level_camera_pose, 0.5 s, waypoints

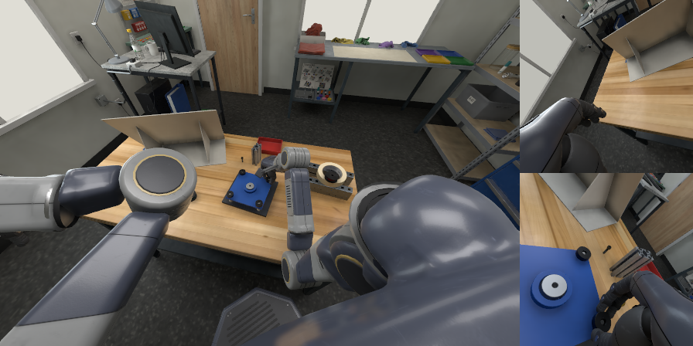R 37 572 456, 1 100 -1, -47 1 88, 20, tips 16 27 124, 24 61 125, 6 62 125, -10 41 58, -21 40 52. L -454 318 164, 0 100 0, 50 0 -86, 96, tips 15 12 123, 21 -106 124, 4 -106 125, -13 -107 122, -28 -104 102. Base. Head -30 50. Camera 1438, 0 76 65, 100 0 0
R509643364501600499453501588020t500500500i500500500m500500500r500500500l500500500 L386579291500600500550500414096t500500500i500500500m500500500r500500500l500500500 B500500500 E500500

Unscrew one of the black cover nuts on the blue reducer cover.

R509643364500600500400500505006t500517495i499492497m500492497r500501498l500501499 L386579291500600500550500413096 E501499
